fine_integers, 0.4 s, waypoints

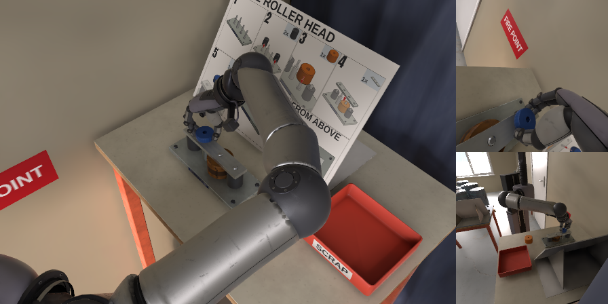R 539 -129 90, 0 -2 -100, 16 99 -2, 31, tips 13 17 104, 20 60 105, 5 60 105, -8 35 47. Base. Camera -60 -356 747, 64 19 -75, 28 -96 0
53896,-12898,8970,2578,31303,-306,3051,1294,1693,10435,2041,5973,10527,535,6034,10486,-812,3540,4705,0,0,0

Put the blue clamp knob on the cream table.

53899,-12922,9161,-6784,30672,-56,1607,1495,3665,9926,1894,5026,10308,531,5144,10188,-808,3413,4808,-11,-18,-2
